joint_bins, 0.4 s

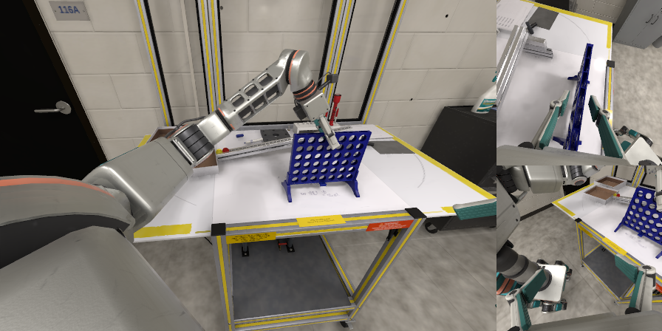R joints 65 37 -37 115 -105 107 -65, 435 -83 1158, -13 74 -66, 97 24 8, 144. L joints 78 31 -46 74 -140 106 -45, 742 223 1124, 41 -41 -82, -71 -71 0, 46. Torso joints 303. Camera 113 56 1410, 65 53 -55, 63 -78 0

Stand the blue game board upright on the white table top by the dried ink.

128 128 128 128 128 128 128 255 128 128 128 128 128 128 128 3 128
